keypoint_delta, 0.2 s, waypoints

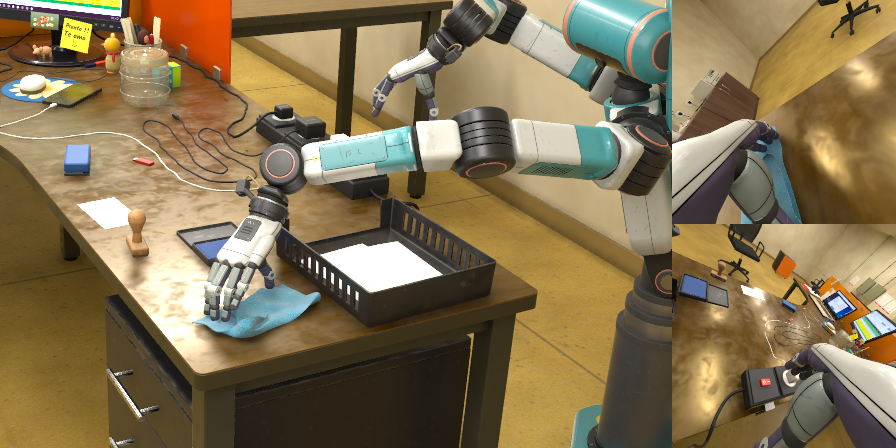R 169 686 2069, 0 100 0, -96 0 26, 93, tips 15 -10 122, 21 103 119, 4 105 123, -13 105 119, -28 101 98. L -107 851 1590, 9 99 -5, 62 -2 79, 93, tips 14 21 116, 21 -115 112, 4 -118 115, -13 -112 116, -29 -108 94. Camera 858, 2 41 91, 100 -5 0

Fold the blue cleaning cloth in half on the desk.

R499501499500499501500499501 L499512497500499500500499500t501513491i500488490m500490491r500486490l498488488
